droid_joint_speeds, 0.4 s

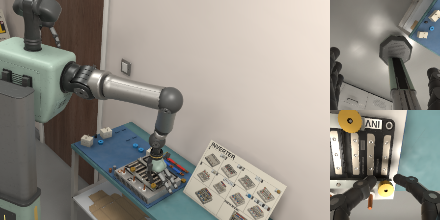R joints 30 101 -83 118 -40 -19 -152, 215 -545 89, -2 -11 -99, -28 -95 11, 25, tips 0 -22 145, 23 101 130, 0 20 146, -23 102 130. L joints 150 37 -120 113 -84 46 -114, 441 207 546, 0 0 -100, 0 -100 0, 126, tips 0 76 145, 23 -74 147, 0 -74 147, -23 -74 147. Torso joints 923. Base. Camera -1085 -876 1239, 84 22 -49, 33 -94 14

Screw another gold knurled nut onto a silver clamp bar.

[0.00, -0.01, 0.00, -0.02, 0.00, 0.01, -0.03, 0.97, 0.000, 0.043, -0.018, 0.000, -0.017, 0.013, 0.000, -0.063, -0.030, 0.000, -0.016, 0.013, -0.02, -0.03, -0.01, -0.03, 0.01, 0.00, -0.01, 0.00, 0.000, 0.000, 0.000, 0.000, 0.000, 0.000, 0.000, 0.000, 0.000, 0.000, 0.000, 0.000, 0.000, -0.001, 0.001, -0.004]
